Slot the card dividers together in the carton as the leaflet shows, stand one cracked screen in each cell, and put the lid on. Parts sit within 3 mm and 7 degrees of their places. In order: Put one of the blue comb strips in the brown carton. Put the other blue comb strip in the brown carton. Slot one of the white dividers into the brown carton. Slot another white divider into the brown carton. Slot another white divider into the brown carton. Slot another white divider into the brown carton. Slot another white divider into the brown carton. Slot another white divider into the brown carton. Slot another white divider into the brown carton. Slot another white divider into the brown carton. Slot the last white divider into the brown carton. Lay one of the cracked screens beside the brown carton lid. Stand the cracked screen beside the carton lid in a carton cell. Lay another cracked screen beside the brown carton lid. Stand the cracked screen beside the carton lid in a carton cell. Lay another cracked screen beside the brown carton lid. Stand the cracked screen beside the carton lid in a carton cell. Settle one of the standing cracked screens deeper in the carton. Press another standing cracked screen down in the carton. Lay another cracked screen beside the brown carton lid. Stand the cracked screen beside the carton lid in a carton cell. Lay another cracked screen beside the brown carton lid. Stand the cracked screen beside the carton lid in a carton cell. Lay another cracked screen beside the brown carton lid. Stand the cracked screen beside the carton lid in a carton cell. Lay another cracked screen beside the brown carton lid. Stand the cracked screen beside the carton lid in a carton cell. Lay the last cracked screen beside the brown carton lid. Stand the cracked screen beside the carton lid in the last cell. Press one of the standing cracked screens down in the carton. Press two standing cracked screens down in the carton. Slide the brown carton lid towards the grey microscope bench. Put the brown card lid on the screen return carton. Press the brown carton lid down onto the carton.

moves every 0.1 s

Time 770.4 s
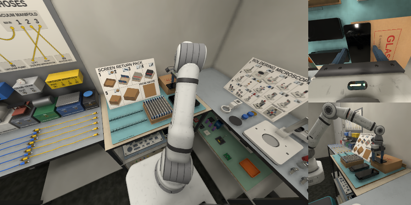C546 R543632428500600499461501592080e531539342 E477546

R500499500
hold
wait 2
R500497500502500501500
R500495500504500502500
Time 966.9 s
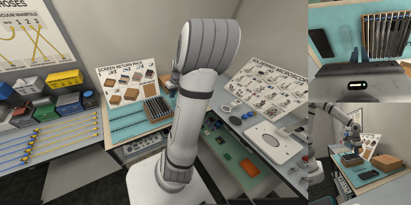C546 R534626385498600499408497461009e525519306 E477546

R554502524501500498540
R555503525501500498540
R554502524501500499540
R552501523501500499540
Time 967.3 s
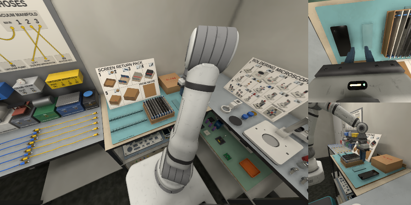C546 R556627395499600499408499461034e532523317 E477546

R546502520501500498540
R539505518500500498539
R526512512
R514520507
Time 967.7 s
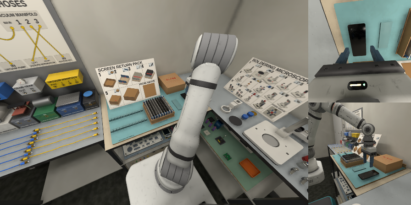C546 R570629402500600499408500461066e540529325 E477546

R504525503501500499500
R501526501
R500526500
R500525499
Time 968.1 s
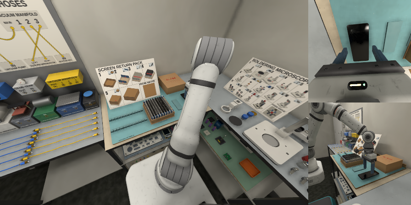C546 R571639402501600500408501461078e542532329 E477546

R500522499
R500516500
R500512500
R500509500
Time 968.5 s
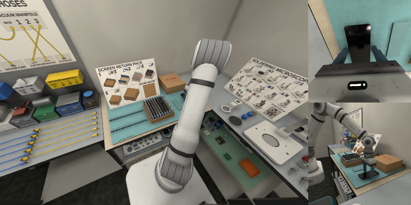C546 R571648402501600500408501461078e543534333 E477546

R500505500
hold
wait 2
R500500500500500500492
hold
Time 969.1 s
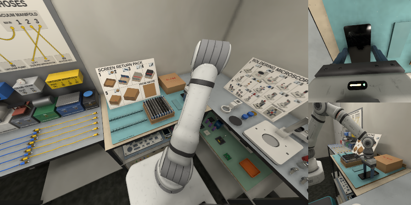C546 R571648402501600500408501461073e543535333 E477546

hold
R500500500500500500492
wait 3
R500499500500500500492
hold
hold
R500500500
hold
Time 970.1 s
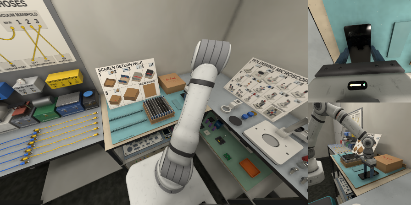C546 R571648402501600500408501461067e543535333 E477546

R500497500
R500494500
R500491500
R500490499
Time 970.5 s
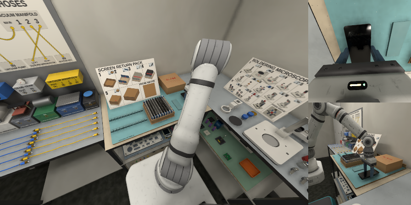C546 R571646402501600500408501461067e543534332 E477546

R500487500
R500484500
R500481500
R500478500
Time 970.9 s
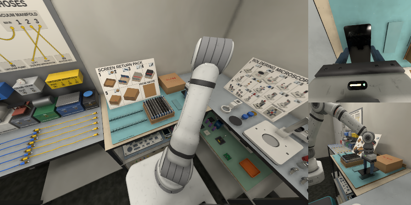C546 R571639402501600500408501461067e542532330 E477546

R500475500
R500474500
R499474501500501500500
R498476502500503500500
